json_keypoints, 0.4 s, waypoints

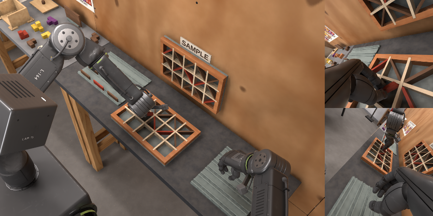R 500 -254 130, 0 0 -100, 17 99 0, 14, tips 13 26 104, 20 53 105, 5 53 105, -9 33 55, -17 33 50. L 528 148 38, 4 0 -100, -56 -83 -2, 1, tips 13 -31 105, 19 -43 106, 5 -46 105, -9 -36 47, -18 -35 43. Base. Camera 41 -435 995, 45 45 -78, 71 -70 0
{"right": {"points": [500.2, -254.0, 250.2, 497.0, -270.3, 130.2, 502.8, -236.9, 130.3], "thumb": [13.0, 26.2, 104.4], "index": [19.5, 52.6, 105.0], "middle": [5.3, 52.8, 104.8], "ring": [-8.5, 33.4, 55.2], "little": [-17.4, 32.8, 50.0]}, "left": {"points": [523.5, 148.5, 158.1, 522.5, 139.4, 38.0, 534.4, 157.0, 38.5], "thumb": [12.7, -30.9, 104.7], "index": [19.3, -43.2, 105.8], "middle": [5.3, -46.4, 104.8], "ring": [-8.7, -36.0, 46.9], "little": [-18.1, -34.6, 42.9]}, "base": [0.0, 0.0, 0.000]}

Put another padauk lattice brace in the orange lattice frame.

{"right": {"points": [500.1, -253.6, 250.2, 496.8, -270.1, 130.2, 502.6, -236.4, 130.3], "thumb": [13.1, 26.0, 104.5], "index": [19.1, 52.4, 105.0], "ring": [-8.6, 33.5, 54.8], "little": [-17.7, 32.8, 50.3]}, "left": {"points": [525.5, 146.4, 152.1, 523.2, 138.3, 32.0, 534.7, 154.7, 32.4], "thumb": [17.3, -47.9, 98.0], "index": [18.8, -38.0, 103.0], "middle": [5.2, -41.0, 102.1], "ring": [-8.8, -36.2, 46.4], "little": [-17.6, -34.1, 43.6]}, "base": [0.0, 0.1, 0.000]}
